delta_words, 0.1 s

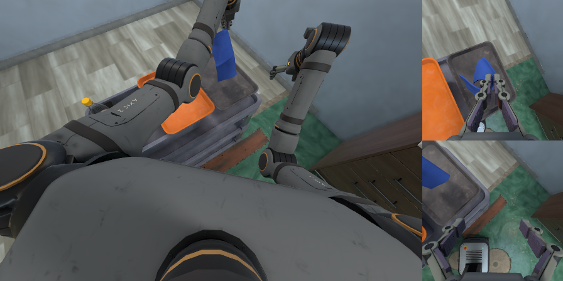R 296 426 421, 14 90 42, 98 -5 -21, 106. L 64 376 661, 8 86 50, 97 -18 15, 3. Camera 1526, 0 93 36, 100 0 0

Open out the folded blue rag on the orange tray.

R up 1 tipaway 0 L up 1 near 1 tipaway 0 open 1
